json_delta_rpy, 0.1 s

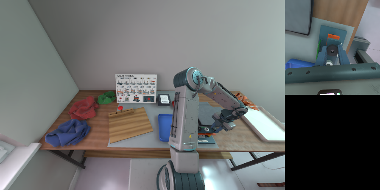R 344 -357 934, 0 0 -100, -96 -30 0, 26. Base. Head 0 42. Camera 7 150 1553, 74 0 -67, 0 -100 0

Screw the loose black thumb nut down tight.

{"arm": {"rotation": {"roll": 0.0, "pitch": 0.0, "yaw": -0.3}, "grip": 0.36}}
